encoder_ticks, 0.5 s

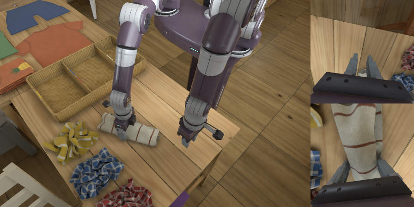R joints -26 82 -3 69 0 32 -91, 506 27 18, 0 0 -100, -89 -45 0, 78. L joints 15 44 12 113 0 11 -105, 399 279 121, 1 0 -100, 100 0 1, 28. Torso joints 808. Base. Camera 743 462 831, -42 -44 -79, -72 69 -1
1754,2976,2010,2838,2048,2416,1012,78,2216,2547,2188,3331,2048,2168,854,28,808,0,0,2048

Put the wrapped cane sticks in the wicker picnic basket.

1754,2978,2009,2834,2049,2417,1011,72,2216,2547,2188,3331,2048,2169,854,28,808,0,0,2048
